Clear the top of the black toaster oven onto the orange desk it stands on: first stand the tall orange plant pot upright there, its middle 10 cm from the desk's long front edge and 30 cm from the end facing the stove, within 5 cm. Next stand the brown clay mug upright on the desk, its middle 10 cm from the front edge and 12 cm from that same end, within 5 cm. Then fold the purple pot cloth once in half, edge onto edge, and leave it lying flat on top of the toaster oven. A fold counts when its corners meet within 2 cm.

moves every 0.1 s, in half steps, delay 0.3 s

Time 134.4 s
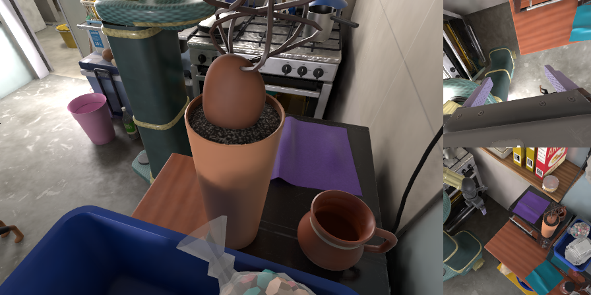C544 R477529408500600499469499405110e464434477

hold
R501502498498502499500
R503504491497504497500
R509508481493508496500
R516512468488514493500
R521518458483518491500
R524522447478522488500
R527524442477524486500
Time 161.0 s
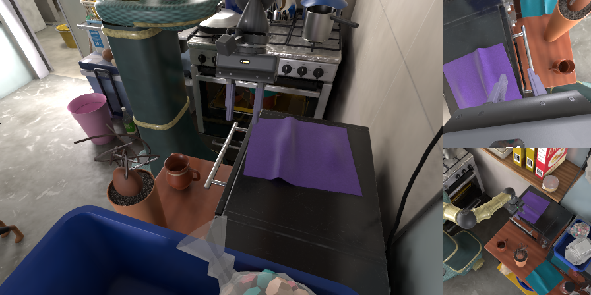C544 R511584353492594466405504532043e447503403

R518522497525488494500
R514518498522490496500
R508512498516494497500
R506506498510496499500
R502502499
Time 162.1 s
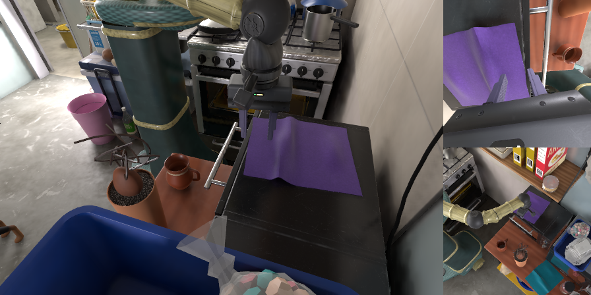C544 R518593351502600500402502519043e456519399

R499510502500502500500
R498512501
R498512501
R500510500
R500510500
R500510500
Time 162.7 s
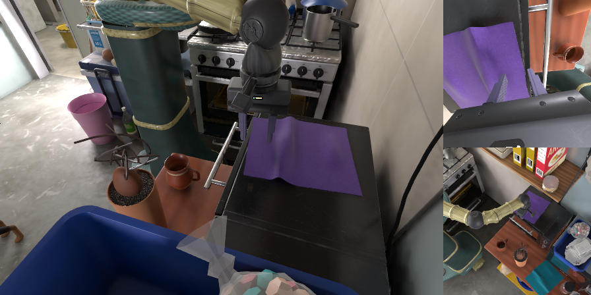C544 R518595352502600500402502520043e456520399

R500510500
R500510500
R500510500
R500500500
hold
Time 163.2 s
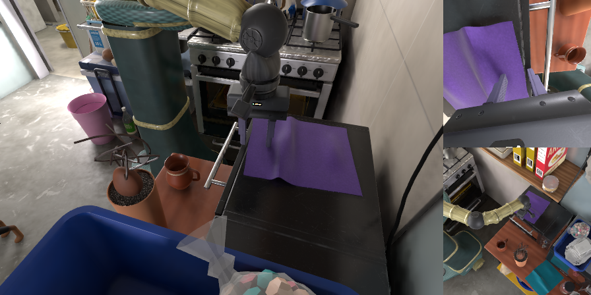C544 R518598352502600500402502520043e456522398

R500500500
hold
hold
hold
R500500500500500500491
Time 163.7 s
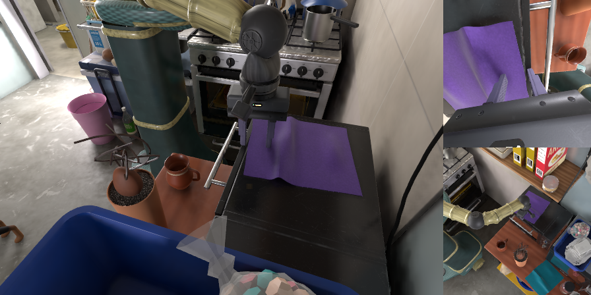C544 R518598352502600500402502520043e456522398

hold
hold
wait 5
R500500500500500500493
hold
hold
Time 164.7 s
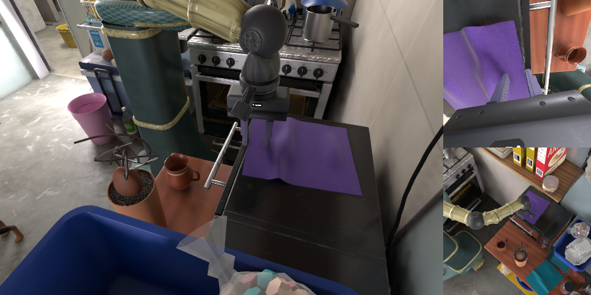C544 R518598351502600500402502520034e456522398

hold
R498500501500500500493
hold
hold
hold
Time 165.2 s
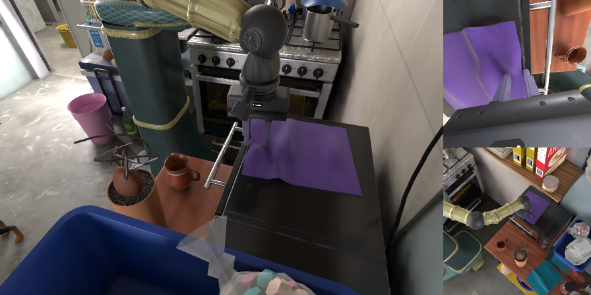C544 R518598351502600500402502520027e456522398

R500500500500500500493
hold
R500502500
hold
hold
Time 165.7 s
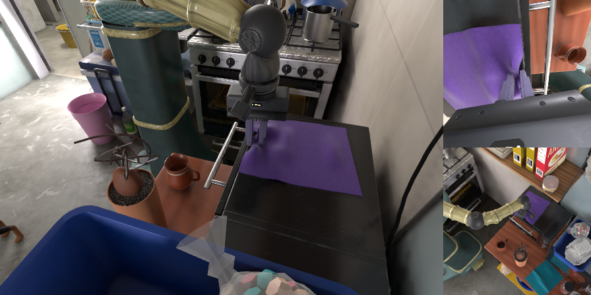C544 R518598351502600500402502520014e456522398

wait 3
R500502500500500500493
R500502500500500500493
R500502500500500500495
hold
R500500500
R502492501501502502500
R504480501
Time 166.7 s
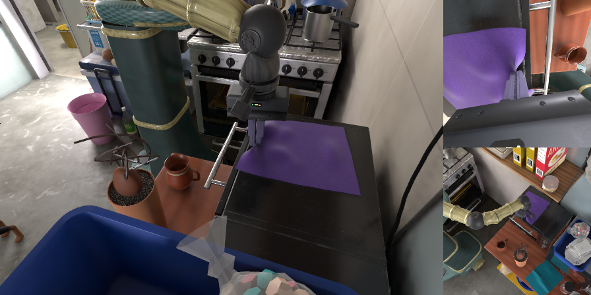C544 R518598351502600500402502520002e456522398

R511462497499500504500
R517448495497500505500
R529446493497500503500
R538452493496500501500
R545460491496500501500
R552466486496500499500
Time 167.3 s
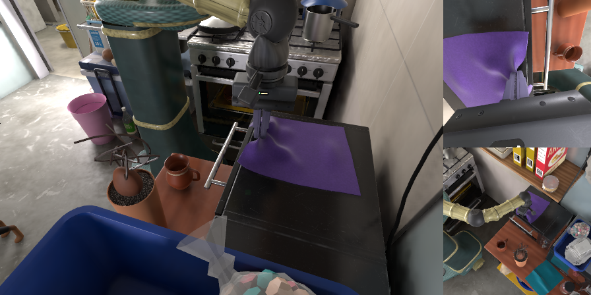C544 R520590351500600499402500521002e459518399

R558476485493500496500
R562488486491500490500
R562502486489500483500
R562514486489498478500
R557524487491498478500
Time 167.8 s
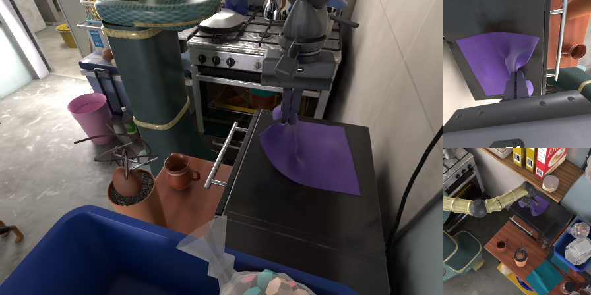C544 R534580348500600495402502521002e472514400

R547528488492498479500
R533522492493498483500
R520514496495500489500
hold
R502502499
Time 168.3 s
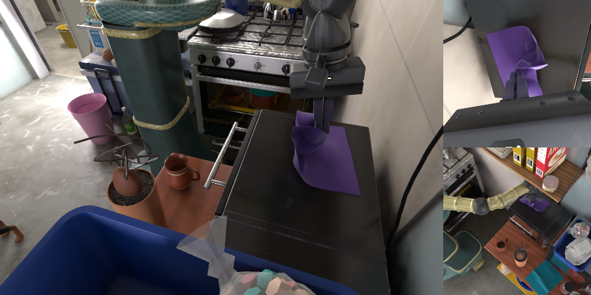C544 R548584344516598487404519519002e477519400

R500500500
hold
hold
hold
hold
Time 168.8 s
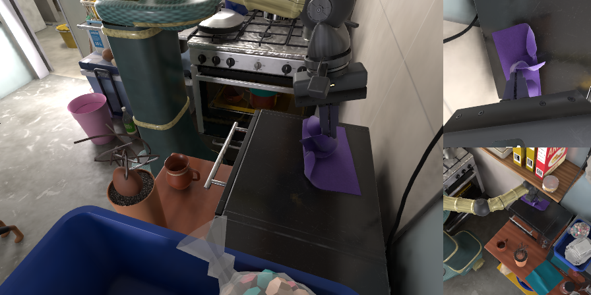C544 R552587343522596484405525518002e477521400

hold
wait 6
R492496502501500502500
R481490508500500506500
R464482513500500513500
R449476517501502516500
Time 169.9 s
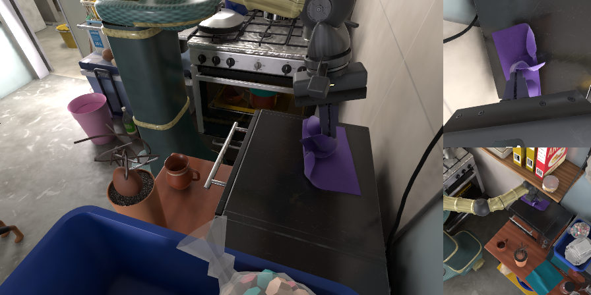C544 R552587343522596484405525518002e477521400

R438486525505502515500
R433502528506502515500
R431514527510502512500
R431522521512502507500
R430522510512500507500
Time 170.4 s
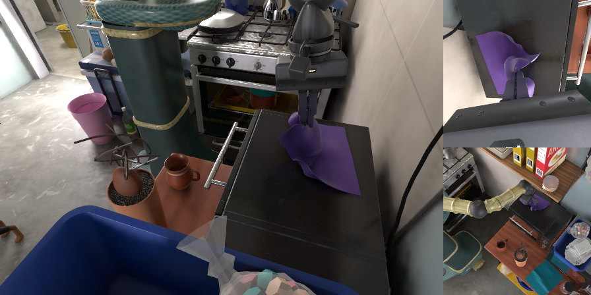C544 R540583348510598485403513519002e470514400

R432520504511500507500
R442524501510500505500
R456530501509500503500
R473526500507500502500
R484518501
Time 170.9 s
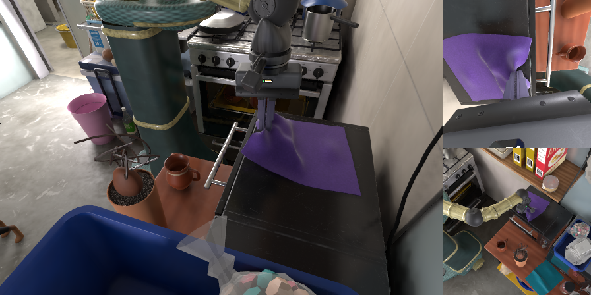C544 R521588352503600495402504521002e457514399

R492510500
R498502501501500502500
hold
hold
hold
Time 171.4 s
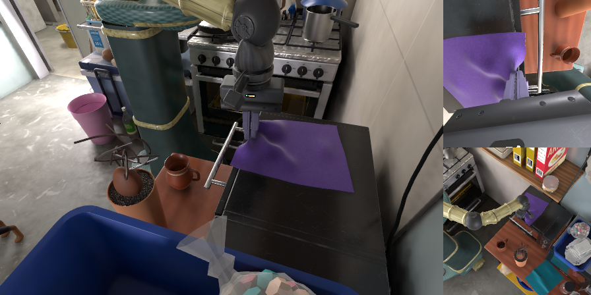C544 R515594352502600499402502521002e453517399

hold
hold
R504500499501500502500
R511500497502500508500
R524500495504500513500
R535500492506500519500
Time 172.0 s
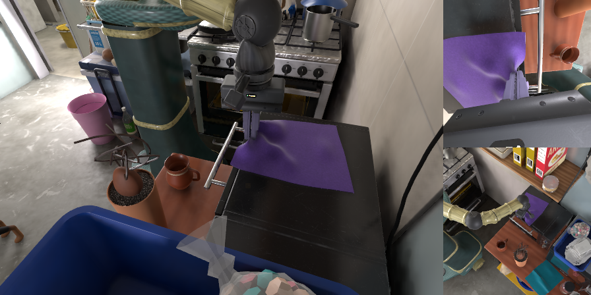C544 R515594352501600499402501521002e454517399

R545498491506500525500
R553498495503500530500
R557496502493502531500
R559496509484502530500
R559494509478502525500
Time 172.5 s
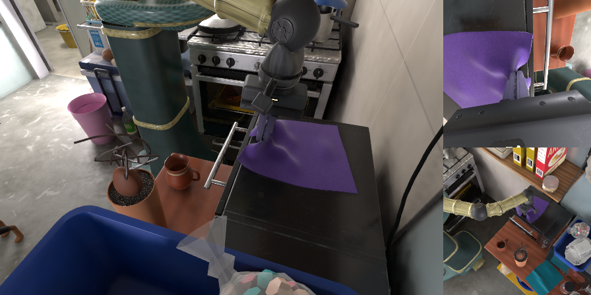C544 R522593350487599504403486521002e473520399

R561494507474502518500
R563494494477498501500
R560492478481494485500
R547494469484494480500
R539496470484494482500
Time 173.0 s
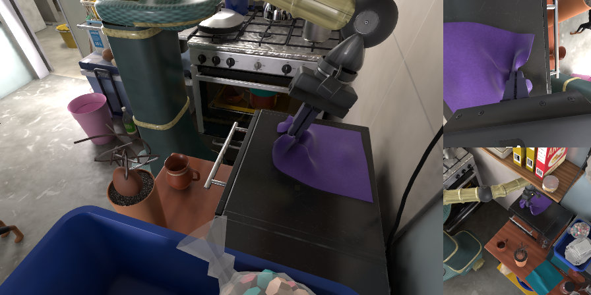C544 R539592352463592491410466526002e502524407

R529498477488496487500
R517498487491498492500
R507500494
hold
hold
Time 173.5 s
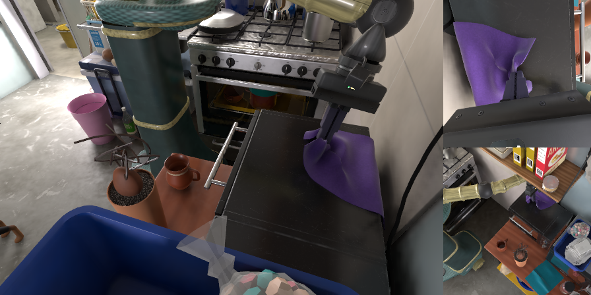C544 R551591345476594475405483526002e506524409

hold
hold
hold
hold
hold
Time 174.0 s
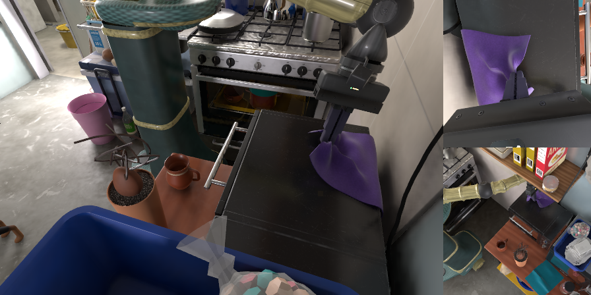C544 R552591344478594473405485526002e505524409

hold
hold
hold
hold
hold
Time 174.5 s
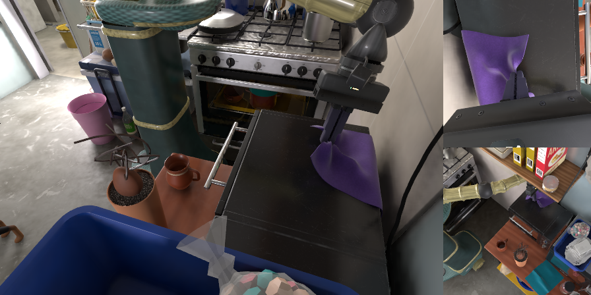C544 R552591344478594474405485526002e505524409

hold
hold
R492500500501500498500
R478500504503500495500
R459502510508498491500
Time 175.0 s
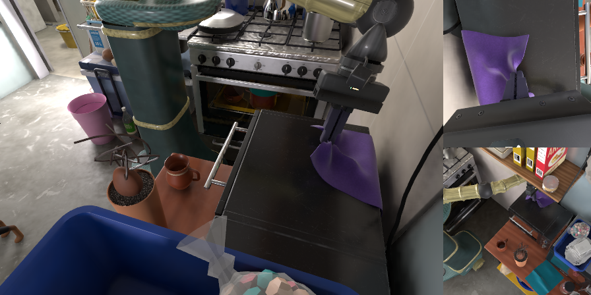C544 R552591344478594474405485526002e505524409

R443502513511498488500
R434502516515498487500
R434502516516498489500e405490476
R434504516514498490500
R434504516514500490500
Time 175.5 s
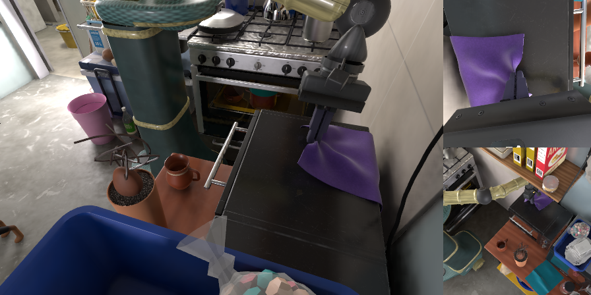C544 R544592346483596478404489524002e491519404

R432502516514500490500
R432504516514500492500
R436504515514500492500
R439502512512498492500
R455502509509500495500
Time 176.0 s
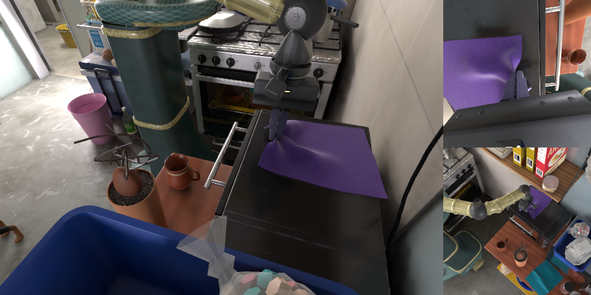C544 R528593350493599489403495522002e466516399

R473500506505500496500
R489500503
hold
hold
hold
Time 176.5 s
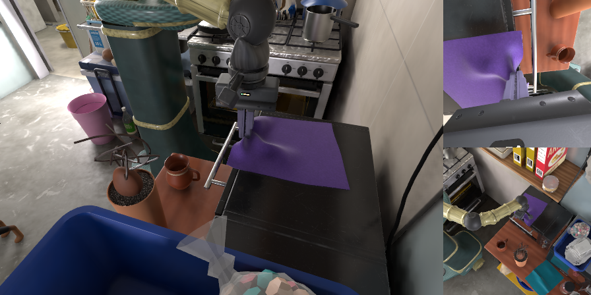C544 R512593353499600499402500521002e451516399

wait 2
R504492499501498502500
R508482500502496506500
R520468496501496510500
R530458495500496513500
R542460494500498515500
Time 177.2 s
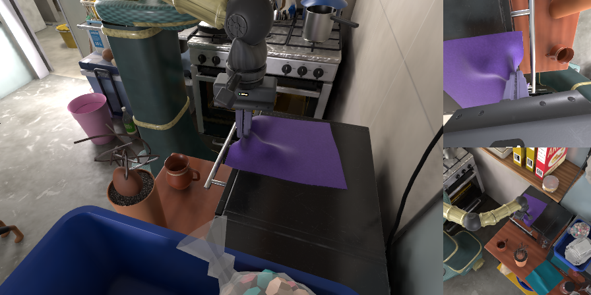C544 R512593353499600500402499521002e451516400

R552466491498500513500
R559474489495500512500
R560484491495500510500
R560496491493498504500
R557502489491498498500
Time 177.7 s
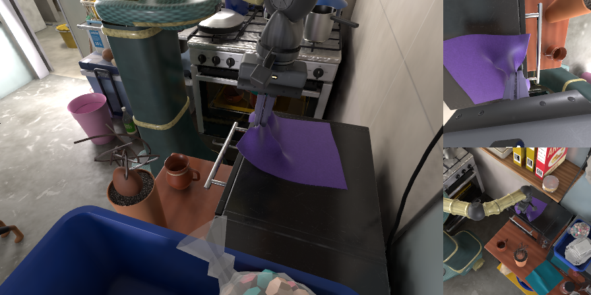C544 R521583352488599500402488518002e468512400

R543506491493500496500
R526506496496500495500
R512502498
hold
hold
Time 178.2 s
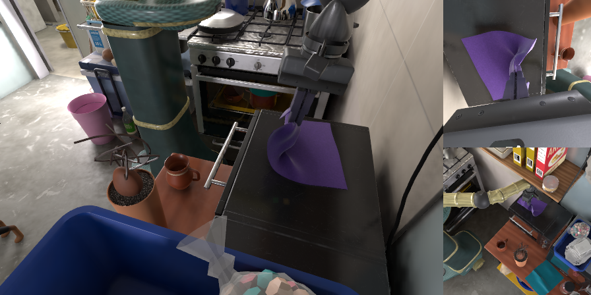C544 R536582349485599494403486519002e485514403

hold
hold
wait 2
R490500501
R480500504501500498500
R464498506503500495500
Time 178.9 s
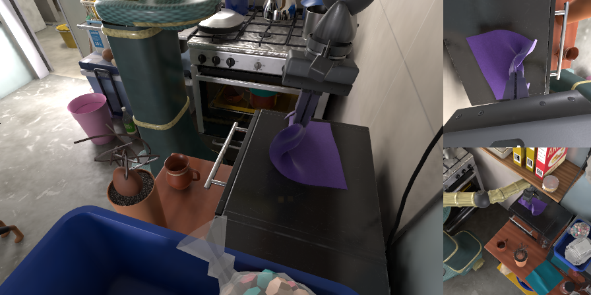C544 R538583349486599494403488519002e486515403

R450500509504500493500
R443506511504500493500
R441514511503500491500
R443522511503498491500
R445526510502498493500
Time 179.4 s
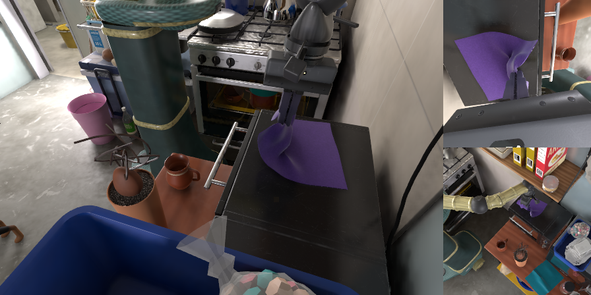C544 R531583350489599495402490518002e476512401

R448530509500500494500
R456532507500500494500e442518501
R468524505501500496500
R482514503
R499500502498500501500
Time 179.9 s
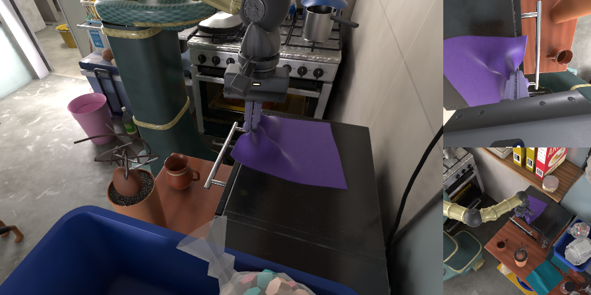C544 R514590353497600496402498518002e455512400

R509490502495500506500
R523478499495498512500
R535472500494496516500
R548470500493494517500
R554474499491492517500
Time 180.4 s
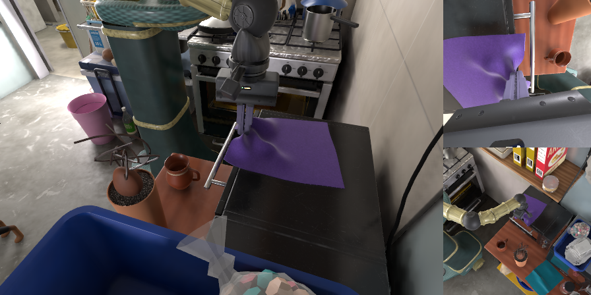C544 R512591353496600495402497518002e451513400

R557480495492494515500
R558486493493498512500
R560494491495502506500
R555500490496502499500
R541504490496500495500
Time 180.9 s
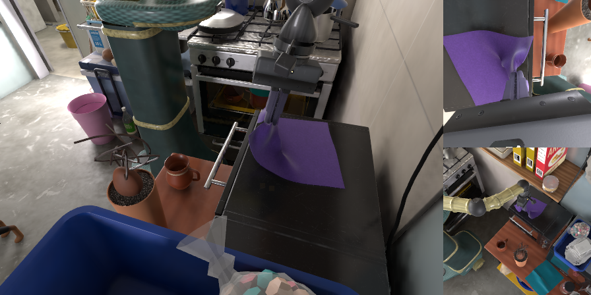C544 R526584353481597488402483513002e470509401

R525504494496500495500
hold
R502500499
hold
hold
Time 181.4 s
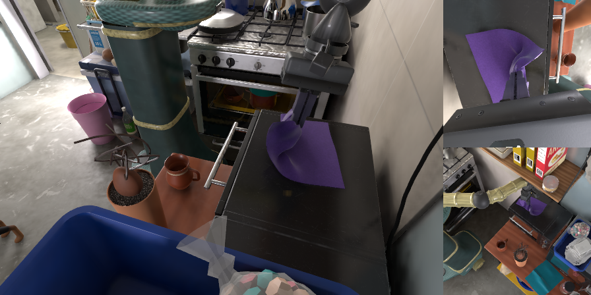C544 R538585351482597485402484515002e484513402

R500498500
hold
hold
hold
hold
hold
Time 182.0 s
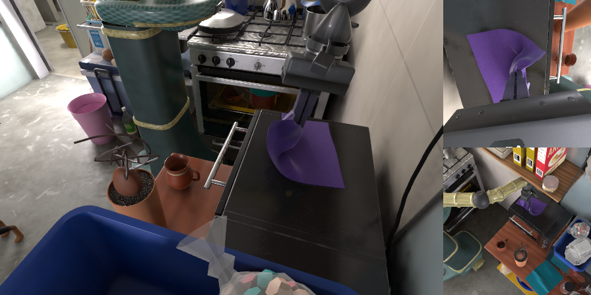C544 R538585350482597485402484515002e484513402

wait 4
R502502499502498499500
R505502494504494499500
R507506489505488496500
R511510486507482496500
R516512483511476495500
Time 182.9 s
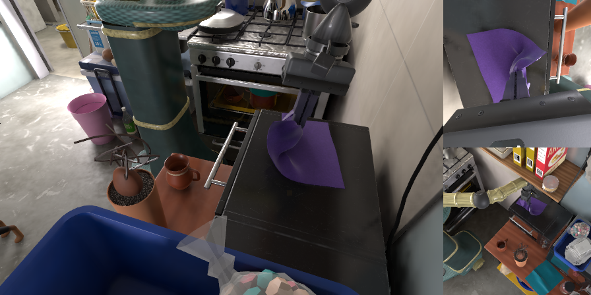C544 R538585350482597485402484514002e484513402

R521514481512474492500
R521516485510476493500
R516514489507480494500
R510508493505486496500
R507504496503490497500
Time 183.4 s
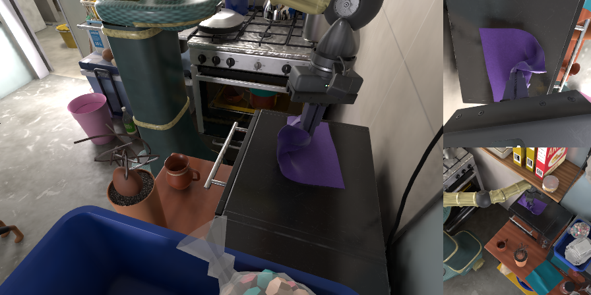C544 R542588346490599492401489493002e489520403

hold
hold
R500498500
hold
hold
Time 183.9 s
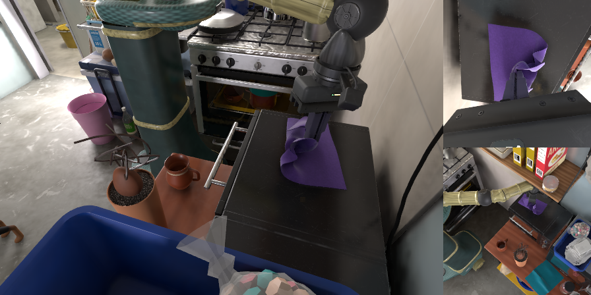C544 R544590345493600495402493483002e494524404

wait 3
R500500500
hold
R497494503498502501500
R492488509496506501500
R484482515494512500500
R475478520492518500500
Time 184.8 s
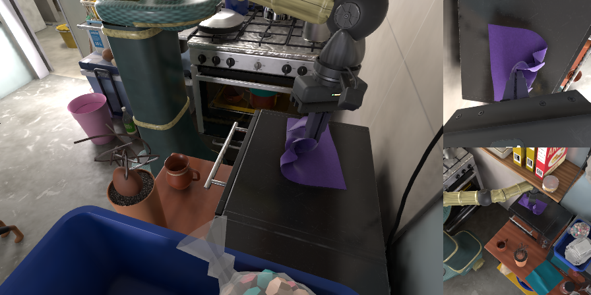C544 R544590345493600495402493483002e494524404

R467478522492520502500
R466484520492518502500
R474492516494514502500
R480496510496510501500
R489496505
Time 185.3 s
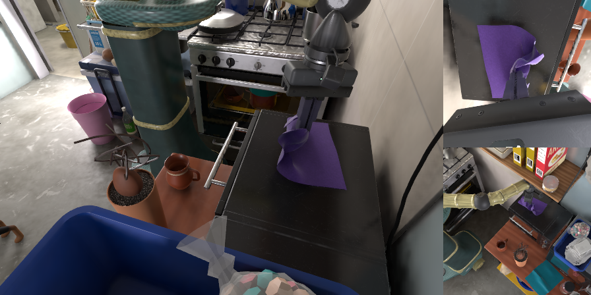C544 R540586348492599490401491495002e482515402

R497498503500502500500
hold
hold
hold
hold
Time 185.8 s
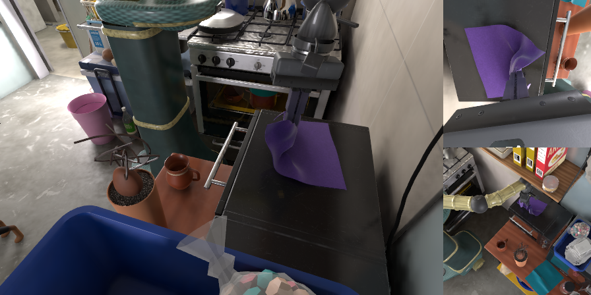C544 R535584351489598486401490505002e476511401

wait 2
R501504498501498502500
R505508496503494503500
R510514493506488505500
R512520492507484504500
R510524491507484502500
R510522491506486498500
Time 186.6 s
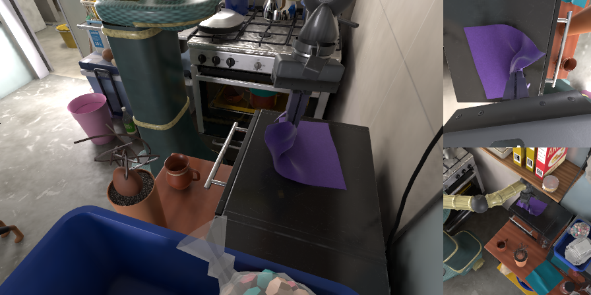C544 R535585351488598487401488503002e478513401

R508518491505490496500
R505514496503492497500
R503508497501496498500
hold
hold
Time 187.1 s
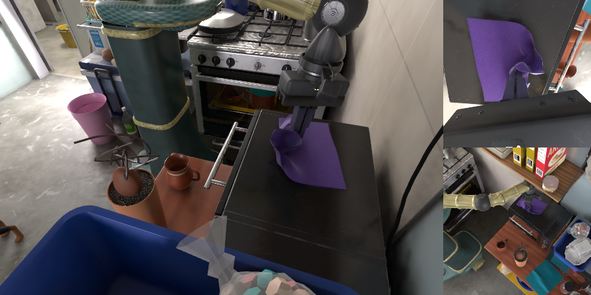C544 R538591348489599492401488489002e484520401

hold
hold
hold
hold
hold
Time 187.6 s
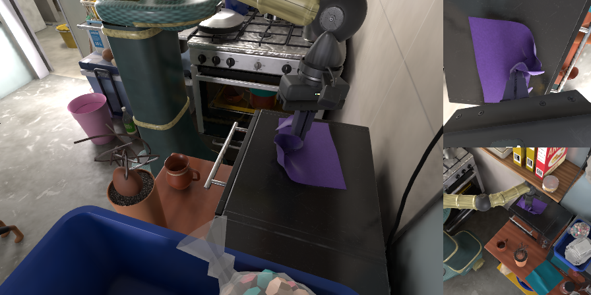C544 R538592348490599493401489487002e484521401

hold
hold
hold
hold
hold
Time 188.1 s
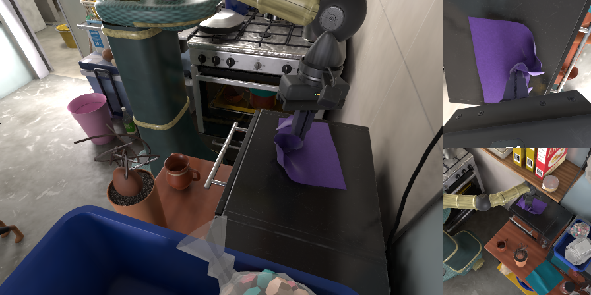C544 R538592348490599493401489487002e484521401

R501500502501500498500
R502500501502502493510
R506502498500506487507
R508504498501508481505
R510506497503510476500
R513504496502510472509
R517500495500512473500
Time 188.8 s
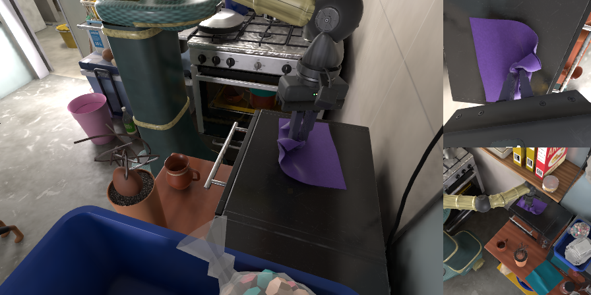C544 R539592348495600494401494489012e482521401

R520498496499512475508
R522500496498510478500
R520498496497508482508
R520496496497508484500
R518496497498508486503
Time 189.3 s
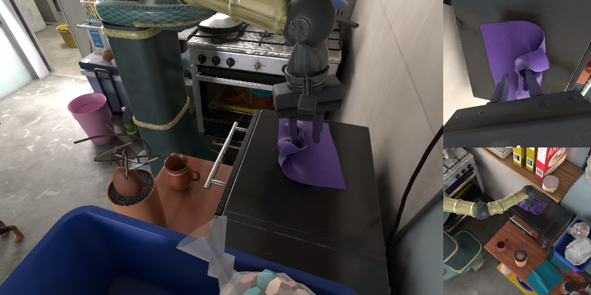C544 R543593347518598493402518500034e472523399

R514498498497506489500
R510498497498504492500
R506498498499502496500
hold
hold
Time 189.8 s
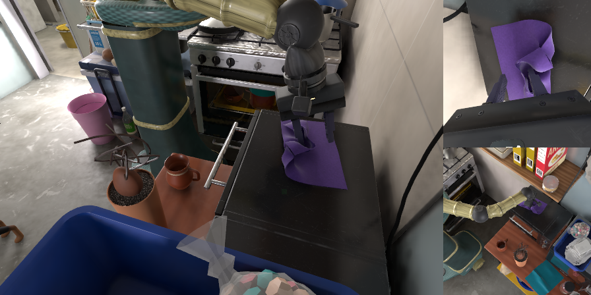C544 R548593346530595489405531506045e468525398

hold
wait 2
R504500501
R510500499499502498500
R516500497
R518500497499502498500
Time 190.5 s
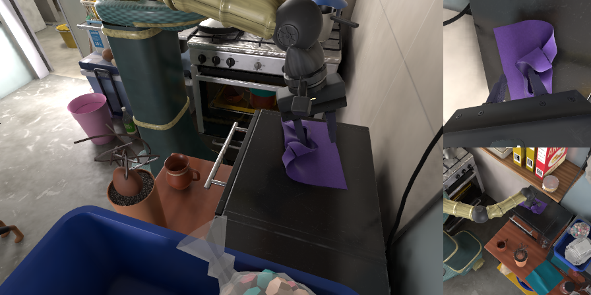C544 R549593345533594488406534507045e467525398

R518500497
R518498497498502499500
R518498497497502497500
R518498497
R515500495499502498500
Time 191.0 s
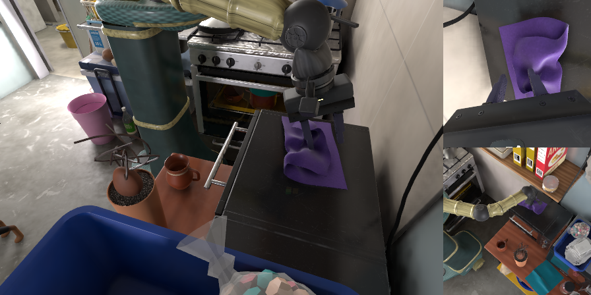C544 R553593345534593487407535508045e471526399

R511500497
R506498498
hold
hold
hold
